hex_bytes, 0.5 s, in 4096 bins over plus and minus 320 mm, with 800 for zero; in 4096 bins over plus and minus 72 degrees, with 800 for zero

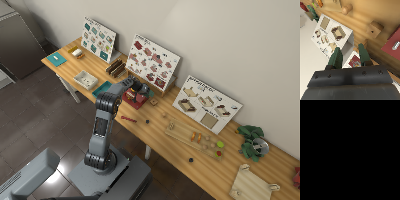R 51 949 634, 75 65 -12, -57 73 37, 45. Base. Camera 1121, 5 85 53, 100 -5 0

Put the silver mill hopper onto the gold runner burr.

80080080080080080085F4AA7A1970
